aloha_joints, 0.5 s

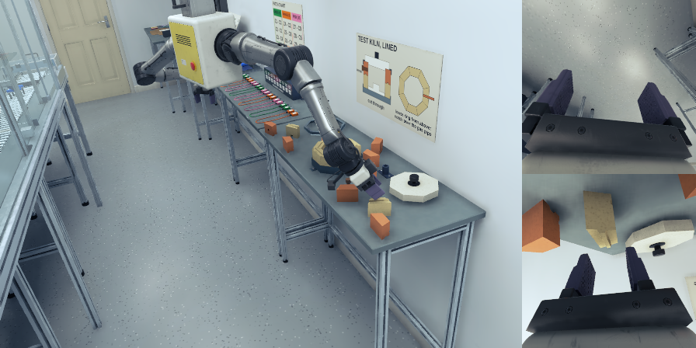R joints 22 95 -115 54 68 37 69, 91 -908 942, 50 -36 -78, 59 81 0, 46. L joints -52 44 32 121 52 -81 31, 170 522 882, 0 0 -100, 50 -87 0, 94. Torso joints 447. Base. Camera -732 -1691 1636, 42 77 -48, 84 -53 -12
[-0.909, 0.761, 0.559, 2.106, 0.906, -1.417, 0.547, 1.00, 0.381, 1.657, -2.014, 0.942, 1.190, 0.654, 1.205, 0.49, 0.447, 0.000, 0.000, 0.000]

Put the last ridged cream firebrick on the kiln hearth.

[-0.909, 0.761, 0.559, 2.106, 0.906, -1.417, 0.547, 1.00, 0.379, 1.642, -2.026, 0.926, 1.221, 0.656, 1.194, 0.48, 0.447, 0.000, 0.000, 0.000]
